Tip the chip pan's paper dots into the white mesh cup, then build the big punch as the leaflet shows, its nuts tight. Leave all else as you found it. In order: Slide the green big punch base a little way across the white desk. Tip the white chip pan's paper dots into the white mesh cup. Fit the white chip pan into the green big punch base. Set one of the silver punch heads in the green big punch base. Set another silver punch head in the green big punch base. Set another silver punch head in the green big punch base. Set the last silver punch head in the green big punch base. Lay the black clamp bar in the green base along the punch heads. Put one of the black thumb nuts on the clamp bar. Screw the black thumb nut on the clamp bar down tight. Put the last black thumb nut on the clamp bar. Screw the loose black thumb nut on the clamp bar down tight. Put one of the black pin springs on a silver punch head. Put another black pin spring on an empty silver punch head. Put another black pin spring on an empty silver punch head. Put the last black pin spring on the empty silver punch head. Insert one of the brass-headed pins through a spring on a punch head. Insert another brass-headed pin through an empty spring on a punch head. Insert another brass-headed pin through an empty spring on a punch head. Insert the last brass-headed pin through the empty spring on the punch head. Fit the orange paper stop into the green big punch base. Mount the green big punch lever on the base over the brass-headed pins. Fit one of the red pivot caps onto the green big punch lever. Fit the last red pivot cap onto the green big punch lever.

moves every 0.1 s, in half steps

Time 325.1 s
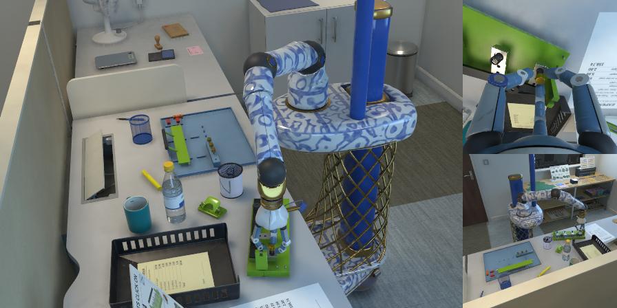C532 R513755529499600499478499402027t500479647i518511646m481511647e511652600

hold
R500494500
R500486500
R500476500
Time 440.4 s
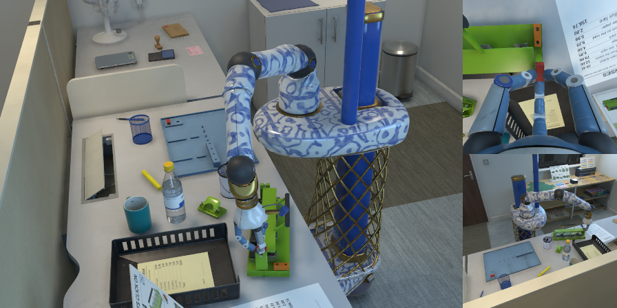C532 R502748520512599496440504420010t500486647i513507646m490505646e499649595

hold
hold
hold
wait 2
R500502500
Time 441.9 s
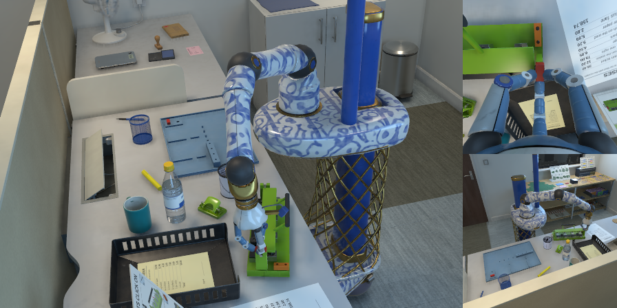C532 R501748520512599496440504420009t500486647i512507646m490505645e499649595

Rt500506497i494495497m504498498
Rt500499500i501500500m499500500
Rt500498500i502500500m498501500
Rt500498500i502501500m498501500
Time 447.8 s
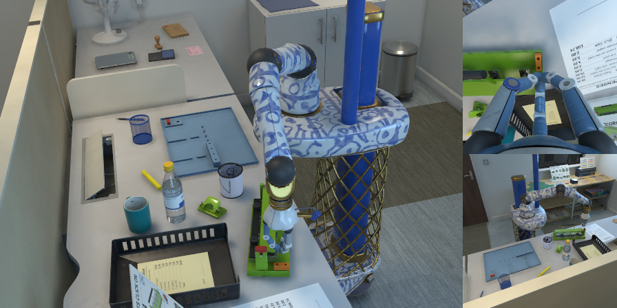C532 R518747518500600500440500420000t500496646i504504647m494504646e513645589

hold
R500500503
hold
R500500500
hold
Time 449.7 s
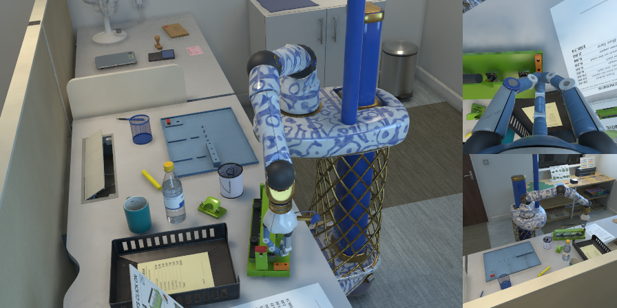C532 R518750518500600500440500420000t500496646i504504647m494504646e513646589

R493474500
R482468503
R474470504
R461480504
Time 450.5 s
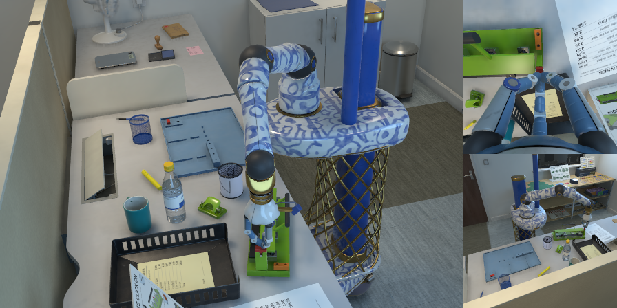C532 R506743520500600500440500420000t500496646i504504647m494504646e508644593

R493508500
R500512500
R500514500
hold
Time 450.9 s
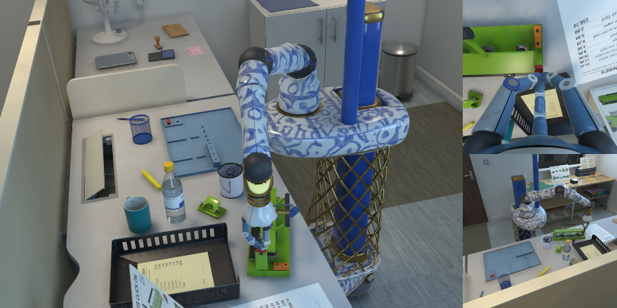C532 R505745520500600500440500420000t500496646i504504647m494504646e507645592

hold
hold
R500508503
R500510503
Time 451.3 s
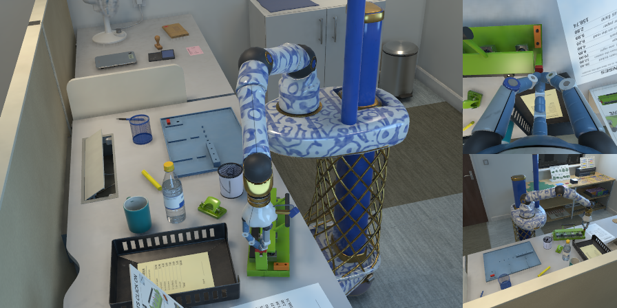C532 R505745520500600500440500420000t500496646i504504647m494504646e507645592

R498512501i463476459
R498514501
Ri463477460
hold
hold
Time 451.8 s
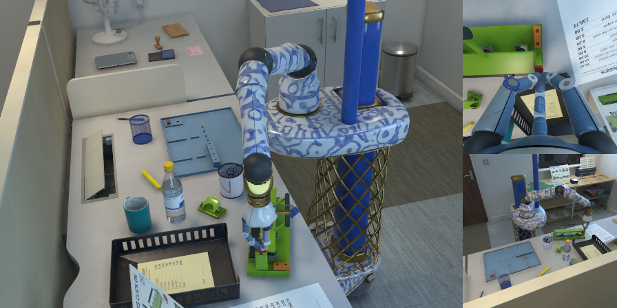C532 R505745520500600499440499420000t500496646i504504647m494503646e507645592

R500504500
R500496500
hold
R500496503
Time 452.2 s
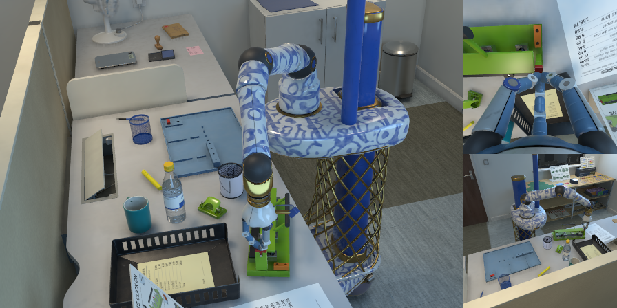C532 R505745520500600500440500420000t500496646i504504647m494503646e507645592

R500494503
R500490500
R500488500e495498504
R500486500
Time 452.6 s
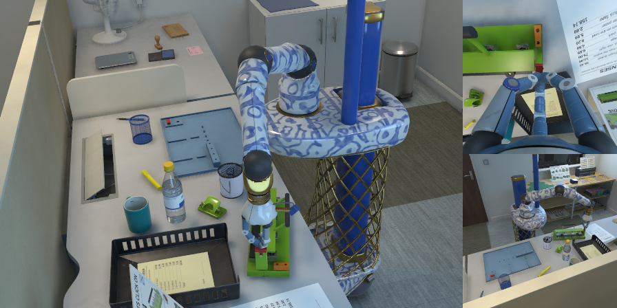C532 R504743520500600500440500420000t500496646i504504647m494504646e507644593

hold
hold
hold
hold
R495500516500502500500t500528478i466478465m532481468
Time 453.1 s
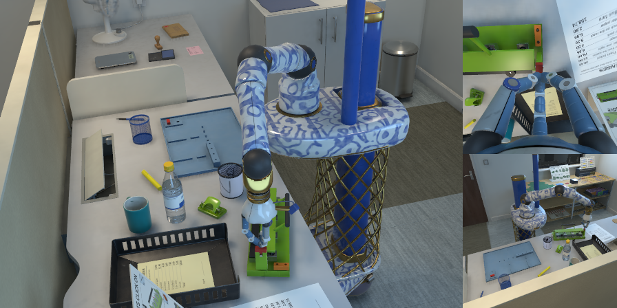C532 R504742520500600500440500420000t500496646i504504647m494504646e507644593

R487500537500506500500t500517489i478485482m521487484
R473502564500510500500t500497498i500498497m501499498
R463504589500514500500t500485500i512505500m489506501
R457504608500516500500i512506500
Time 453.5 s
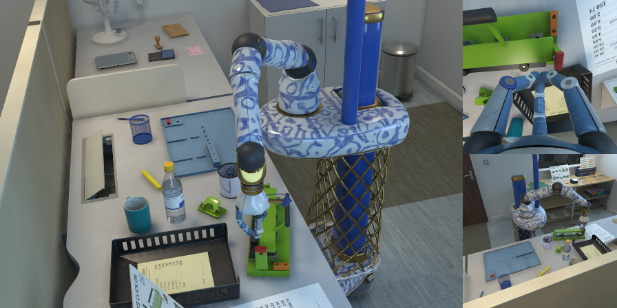C532 R500743532500600499434499424002t500490646i507504646m492504645e503635600

R456502613502518499500
R456502613502518499500e470452564
R454504613502518499500
R454504613502518499500
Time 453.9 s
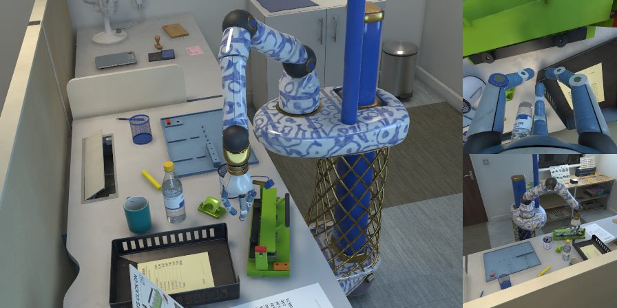C532 R490744556500600499425499434022t500481646i517510647m483509647e497624614

R456504613502516499500
R456502613502516499500
R455502612502518499500
R454504613502518499500
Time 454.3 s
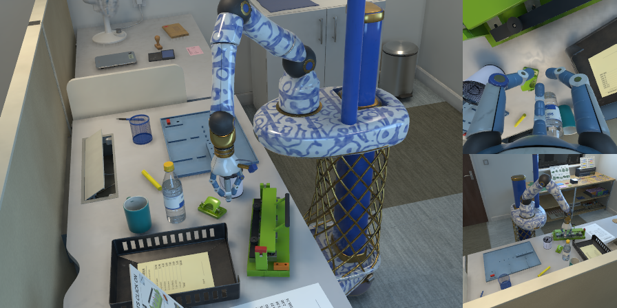C532 R482744577500600499418499442023t500480646i517510647m483509647e494616627

R456504613503518500500
R458504612503518500500
R455504612502518499500e482490567
R454504610500516500500e480494571
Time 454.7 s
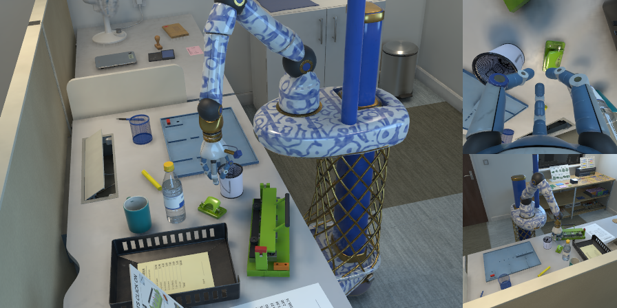C532 R471746605500600500411500455023t500480646i517510647m483509647e491613641

R455504612500516500500
R458504609502518499500
R457504611502518499500
R456504613500518500500
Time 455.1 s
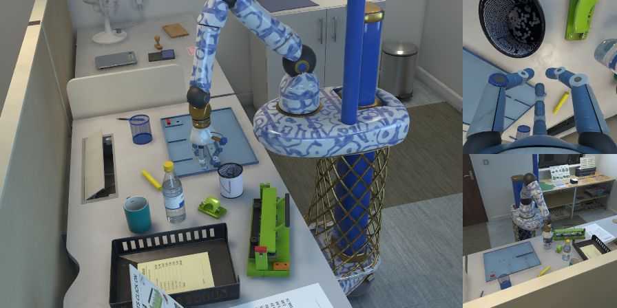C532 R461746628500600499406500467023t500480646i517510647m483509647e488612656

R456504613501518502500
R457504611503516500500
R455504612502516499500
R454504610500518500500
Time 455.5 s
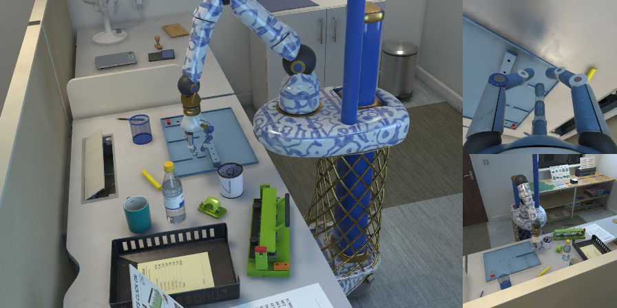C532 R452747653501600500402501479023t500480646i517510647m483509647e487614671

R454504613501518502500
R455504612501518502500e499522570
R455504612501518502500e500526572
R455504612500518500500
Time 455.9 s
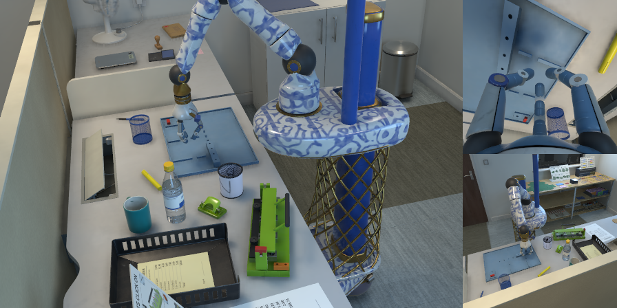C532 R442748677500600499400500492023t500481646i517510647m483509647e487618687

R455504612500516500500
R455504612501516502500
R455504612501518502500
R454504610501518502500
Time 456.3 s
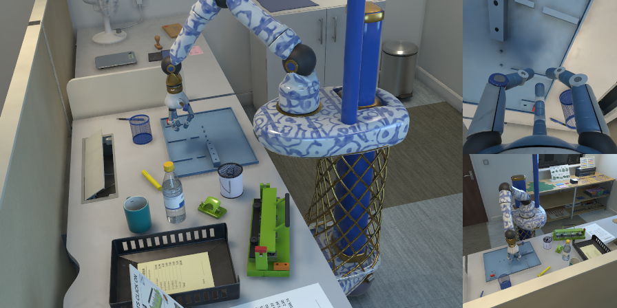C532 R433749701501600499400501505023t500480646i517510647m483509647e487626700

R454506610501518502500
R455506612503518500500
R456506613503516500500
R456508606501516502500
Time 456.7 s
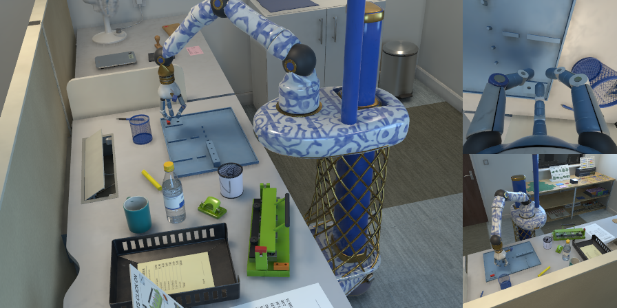C532 R423750725501600499402501518023t500480646i517510647m483509647e485638709

R459512599501516502500e488578534
R465524585501514502500
R471534566502510503500
R479532543504506502500
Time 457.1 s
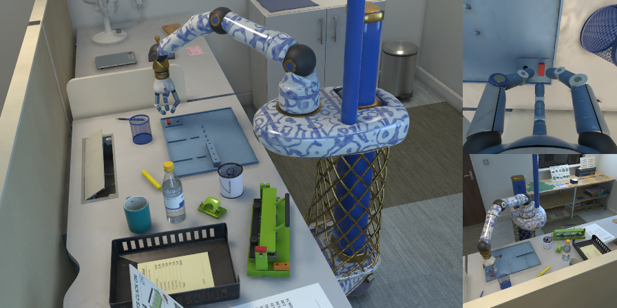C532 R416755744501600499404501527023t500480646i517510647m483509647e482655715

R488524524503504500500
R494514509
hold
hold
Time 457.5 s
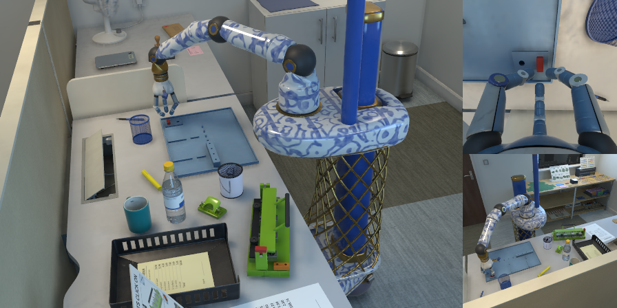C532 R414759747501600500404501529023t500480646i517510647m483509647e480662715

hold
hold
R499510498
R499522498
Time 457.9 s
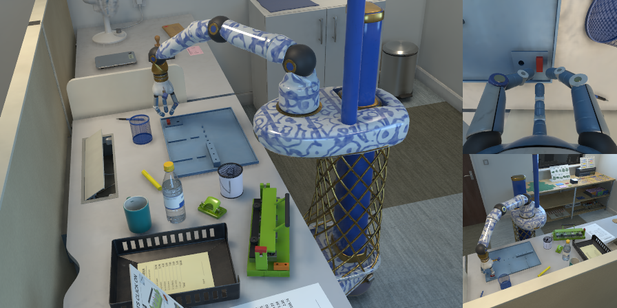C532 R414759747500600500404500529023t500480646i517510647m483509647e480662715

R499536498
R500542497
R500534497
R500520500
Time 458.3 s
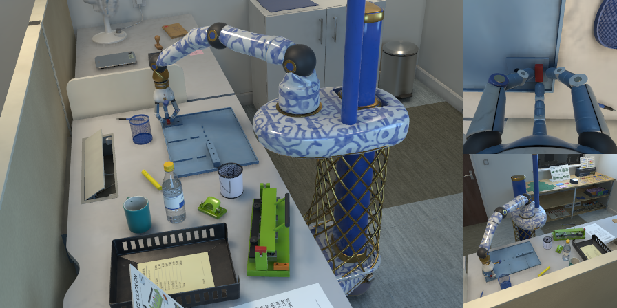C532 R414767746501600500404501529023t500480646i517510647m483509647e479668714

R498508501
hold
hold
hold
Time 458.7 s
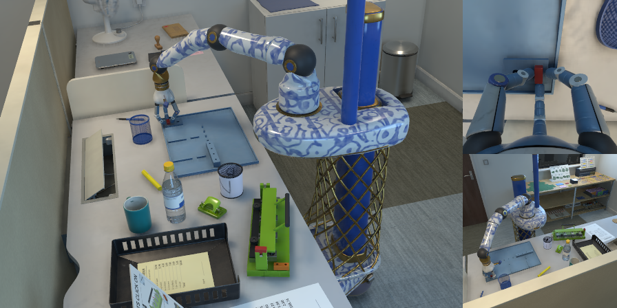C532 R414768747500600500404500529023t500480646i517510647m483509647e479669714

Rt500505500i495497500m505498500
hold
Rt500505500i495497500m505497500
Rt500499500i495497500m500500499
